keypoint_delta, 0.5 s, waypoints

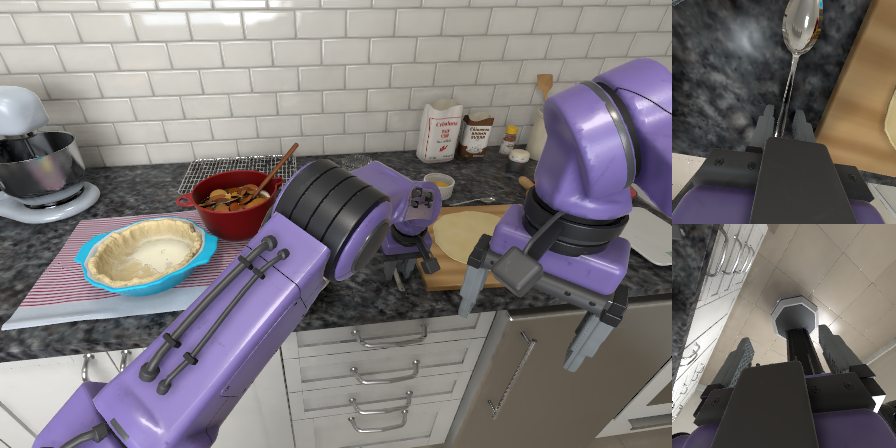R 189 300 236, 0 100 0, 79 0 -61, 94. L 135 543 575, -3 98 19, 99 0 17, 29. Camera 558, 0 58 81, 100 0 0

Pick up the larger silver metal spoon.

R500500500 L499500500492500499508500502
